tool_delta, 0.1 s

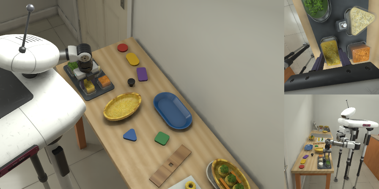R -207 1373 1115, -1 100 0, 83 1 55, 43. Base. Camera 1418, 4 79 61, 100 -5 0

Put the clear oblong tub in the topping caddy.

R500500500500500500512 B500500500
